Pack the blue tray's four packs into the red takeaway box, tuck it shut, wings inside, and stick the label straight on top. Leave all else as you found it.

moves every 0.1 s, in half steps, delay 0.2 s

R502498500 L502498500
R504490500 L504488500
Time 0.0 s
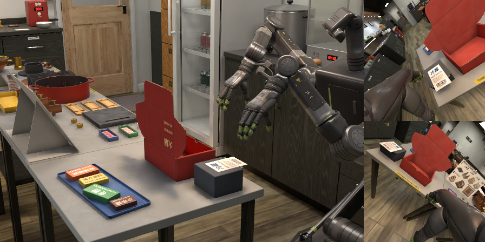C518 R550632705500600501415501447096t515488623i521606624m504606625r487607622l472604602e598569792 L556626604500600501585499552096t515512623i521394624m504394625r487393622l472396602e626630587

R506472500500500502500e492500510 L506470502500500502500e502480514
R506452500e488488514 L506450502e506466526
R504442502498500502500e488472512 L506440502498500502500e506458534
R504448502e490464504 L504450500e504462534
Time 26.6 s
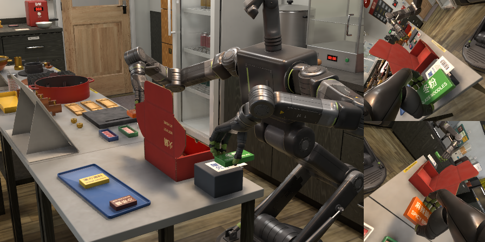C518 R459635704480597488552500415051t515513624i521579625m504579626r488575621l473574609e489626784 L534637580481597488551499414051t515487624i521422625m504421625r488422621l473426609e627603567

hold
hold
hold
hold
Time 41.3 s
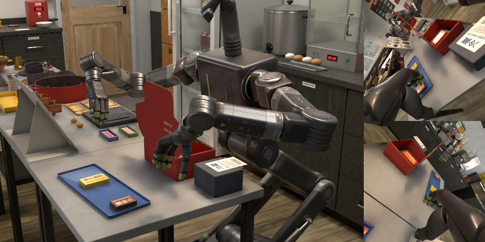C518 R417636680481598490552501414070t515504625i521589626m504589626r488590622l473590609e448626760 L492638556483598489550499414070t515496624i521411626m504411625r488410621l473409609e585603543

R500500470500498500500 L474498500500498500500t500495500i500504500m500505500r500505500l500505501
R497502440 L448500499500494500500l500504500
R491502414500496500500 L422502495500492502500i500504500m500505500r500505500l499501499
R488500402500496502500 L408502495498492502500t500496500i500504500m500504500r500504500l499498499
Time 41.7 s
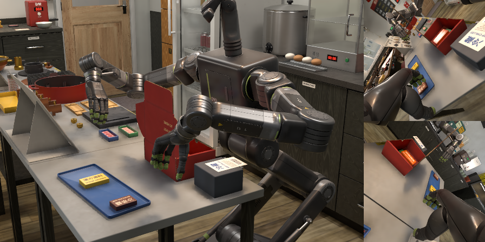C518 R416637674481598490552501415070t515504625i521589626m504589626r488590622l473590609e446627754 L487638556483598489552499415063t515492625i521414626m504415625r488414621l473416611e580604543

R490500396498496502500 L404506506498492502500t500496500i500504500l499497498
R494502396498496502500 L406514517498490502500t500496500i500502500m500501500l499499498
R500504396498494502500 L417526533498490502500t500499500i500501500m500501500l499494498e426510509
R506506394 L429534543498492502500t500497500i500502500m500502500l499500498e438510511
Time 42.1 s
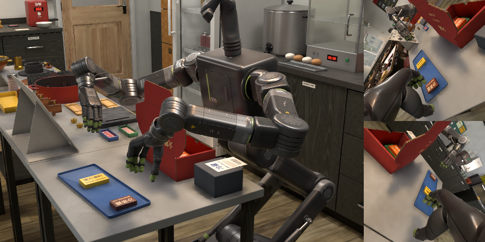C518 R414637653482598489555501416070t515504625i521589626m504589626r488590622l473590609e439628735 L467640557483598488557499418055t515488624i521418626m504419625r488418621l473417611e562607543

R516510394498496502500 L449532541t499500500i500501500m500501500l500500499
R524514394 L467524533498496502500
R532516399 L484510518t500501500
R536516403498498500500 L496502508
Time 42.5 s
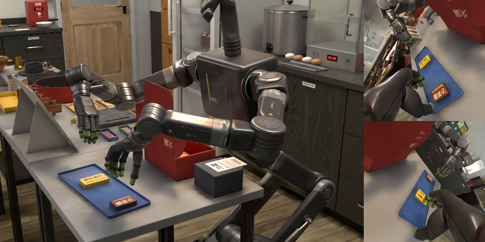C518 R416640631481598488558501418070t515504625i521589626m504589626r488590622l473590609e438628716 L456647564484598486561499420052t515487624i521419626m504420625r488418621l473416609e552609545

R539516405498496500500
R537516411
R531514426498498502500
R523512444
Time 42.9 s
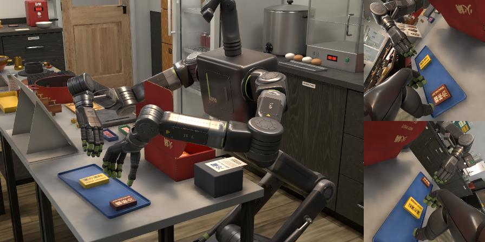C518 R423644611482598488559501419070t515504625i521589626m504589626r488590622l473590609e440628701 L455647565483598486561499421053t515487625i521419626m504420625r488418621l473416609e551610545

R512506470
L500496504
R500498502
hold
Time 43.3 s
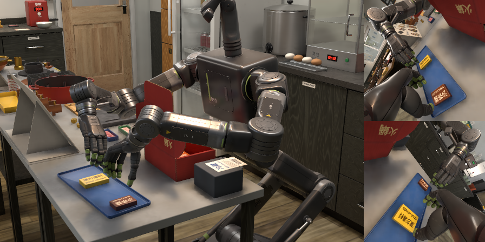C518 R426646602481597487559501420070t515504625i521589626m504589626r488590622l473590609e442627694 L455647565483598486561499421053t515487625i521419626m504420625r488418621l473416609e552610545

R502504502 L500502502500502500500t500503500i500497500m500497500r500498500l500497500
R504528498500502500500 L498526506500508500500t500505500i500495500m500494500r500496500l500495500
R504556494500504500500 L496554512500516500500m500495500
R504570496 L496568512500514500500l500499500
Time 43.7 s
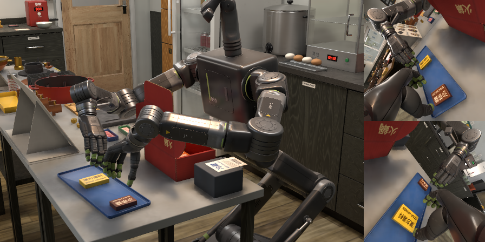C518 R426648602481597487559501419071t515504625i521589626m504589626r488590622l473590609e442629694 L455649565483598486559499419058t515489625i521417626m504417625r488416621l472413609e551611546

R504566498 L498566508
R502552504 L500554502
R502538506 L500540502
R500520508 L500522502l500499500
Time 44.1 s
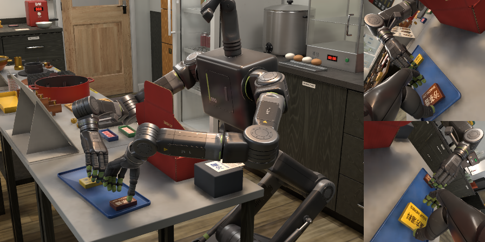C518 R427662601481597487558501419070t515504625i521589626m504589626r488590622l473590609e445635695 L454663567482598488554499416063t515492625i521414626m504414625r488414621l473412609e550617547

R500506504 Le496498500
hold
hold
Rt500502500i500498500m500497500r500497500l499498500 Lt500497500i500502500m500503500r500503500l500503500
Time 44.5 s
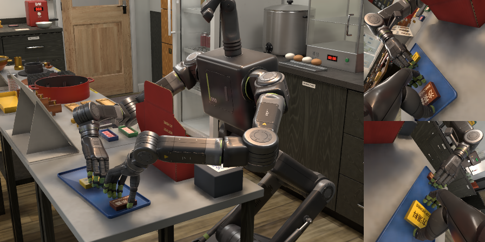C518 R427664602481597487558501418071t515504625i521590626m504589626r488590622l473590609e446636696 L454666567482598487554499416063t515492625i521414626m504414625r488414621l472411609e550617547

Rt500504500i500496500m500495500r500495500l499496500 Lt500495500i500504500m500505500r500505500l500506500
Rt500504500l499497500 Lm500505500r500505500
Rt500504500i500496500m500495500r500495500l499501499 Lt500496500i500504500m500505500r500505500l500505500
Rt500504500i500496500m500495500r500495500l499503498 Lt500496500i500505500m500505500r500505500l500505500
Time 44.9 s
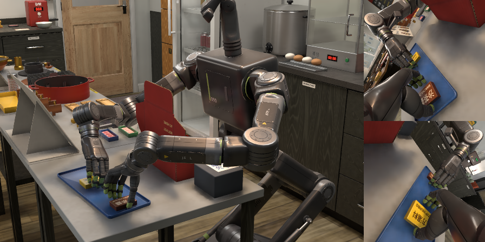C518 R427664602481597487558500418064t515507625i521587626m504585626r488585622l473583611e446636696 L454666567482598487554499416056t515488625i521417626m504419625r488418621l472417609e550617547

Rt500504500i500496500m500494499r500495500l499503498 Lt500496500m500505500r500505500l500505500
Rt500504500i500495500m500494499r500495500l499508498 Lt500496500i500505500m500505500r500505500l500505500
Rt500504500i500495500m500494500r500495500 Lt500496500i500505500m500505500r500505500l500505500
Rt500504500i500495500m500495500r500495500 Lt500496500i501505500m500505500r500505500l500505500
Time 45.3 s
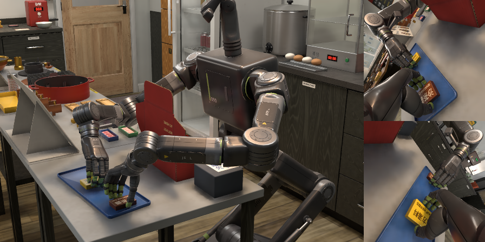C518 R427664602481597487558500418055t515511625i521583626m504579625r488580622l473584611e446636696 L454666567482598488554499416046t515484625i520421626m504425625r488424621l472423609e550617547

Rt500499500i500495500m499500500r500495500 Lt500501500i501505500m501500500r500505500l500505500
Ri500495500r500495500 Lt500501500i500506500m500499500r500505500l500505500
Ri500495500m500501500r500495500 Li500506500r500502500l500505500
Ri500495500r500500499 Li500503500r500499500l500505500
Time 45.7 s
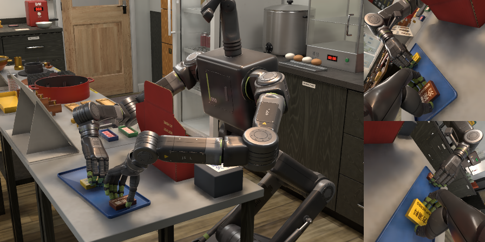C518 R427664602481597487558500418051t515511625i521577626m504577625r488574622l472590609e446636696 L454666567482598488554499416044t515485625i521426626m504426625r488430622l472429609e550617547

Ri500494500r500501500 Lt500491499i500503499m500503499r499500500l500499500
Rt500505500i500498500m500499500r500499500 Lt501484498i500506499m500504499r500501500l500498500
Rt500512499i500495499m500497499r500499500 Lt501479496i500509498m500505499
Rt501519498i500492498m500495499r500498500 Lt501482497i500510498r500503499
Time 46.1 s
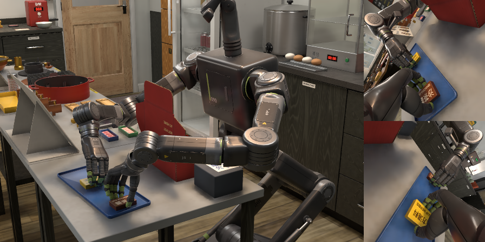C518 R427664602481597487558500418051t515510625i521574626m504577626r488573622l472590609e446636696 L454666567482598488554499416041t515483625i521427626m504427625r487430622l472431609e550617547

Rt501519498i500491498r500497499l500499500 Lt501481497i500512498m500506499l500501500
Rt501519497i500488498m500495499
hold
Rm500495499l500498500
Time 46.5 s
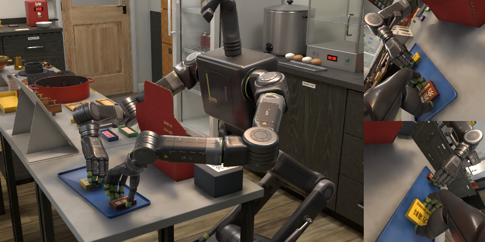C518 R427664602481597487558500418047t515513624i521575626m504575625r488572621l472589609e446636696 L454666567482598488554499416040t516482625i521427626m504428625r487431621l472431609e550617547

Rr500498500
R500494504 L500494502
R500472504 L498472502
R500444506l500499500 L498446504t500484497i499510498m500505499r501501500
R496424510 L504424500t499487498i499509498m500504499
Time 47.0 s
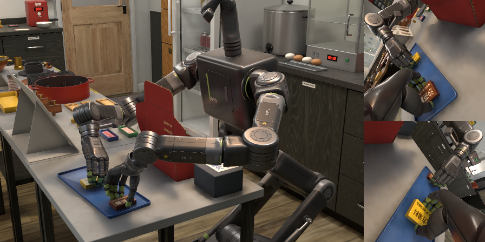C518 R427664602481597487558501418047t515513624i521575626m504575625r487572621l472587609e445636696 L454665567482598488554499416040t516482625i521427626m504427625r487431621l472431609e550617547

R492422524500502500500 L516420492
R479434554r500498500l500499500e475474536 L536422475500502500500r500500501
R469450584500502500500e475484564 L557428463t501486497
R466460603500502500500 L577438461500502500500m501505498
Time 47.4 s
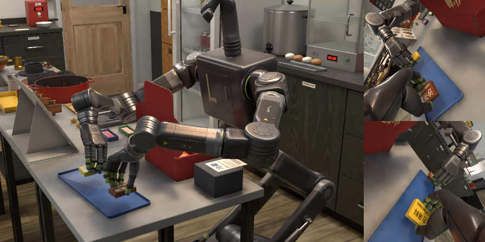C518 R425650605481597487557501418047t515513624i521575626m504575625r487571621l472586609e442630699 L456651565482598487554499416040t515482625i521427626m504427626r488432621l472431609e552611545

R470462606500502500500 L591448467500504500500t502484497i500510498m501506498r500501500
R468468609m500494499r500498500l500499500 L606468476t502482497i500511498r500502500e594478491
R466472609500502498500 L610482486t501481496i500512497m500506498
R472478612502504498500 L594492495500502498500
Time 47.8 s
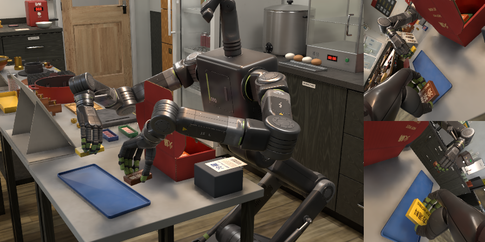C518 R419642626480597487556501417047t515513624i521575626m504575625r487570621l472585609e438629716 L472639557481597488552499415040t515482624i521427626m504427625r488432622l472431609e569606542

R482482618 L572494497
R494486620500502500500r501498500l500499500 L538498501
R502490620500502500500 L514498502t501486498i500508499m500505499
R506492618500504500500
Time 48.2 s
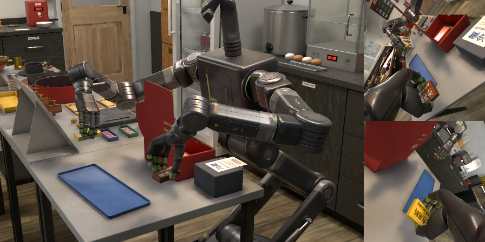C518 R414637649480597488554501416047t515513624i521575626m504575626r487570622l472584609e439629735 L490638555481597488551499414040t515482624i521428625m504428625r488433622l472431609e584604543

R510494612502504498500
R509496594 Li499509498
R505498570
R503500540500502500500
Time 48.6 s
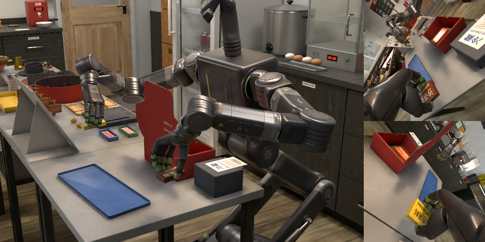C518 R415636672480597488552501415047t516513624i521575626m504575626r488570622l472583609e446627754 L490638556482598488551499414040t516483624i521427626m504428626r488433622l472431609e584604543

hold
hold
L502498500
hold
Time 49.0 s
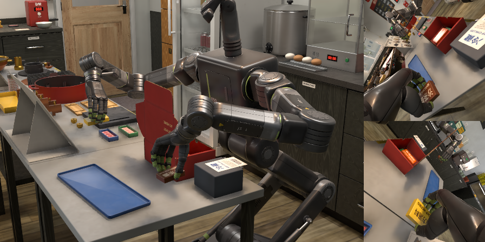C518 R416636679480597488552501414047t516513624i521575626m504575626r488570622l472583609e448626759 L490638556482598488551499414040t516483624i521427626m504428626r488433622l472431609e584604543

hold
hold
L504498500
hold
hold
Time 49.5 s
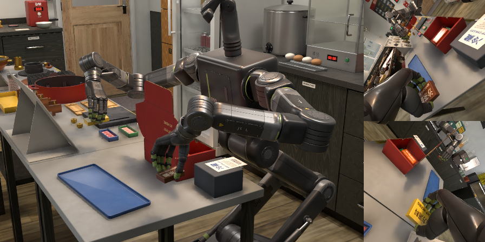C518 R416636679480597489552501414047t516513624i521575626m504575626r488570622l472583609e448626759 L490638555482598488551499414040t516483624i521427626m504428626r488433622l472431609e584604543

hold
B497500500
B488500500
B476500500
B463500500
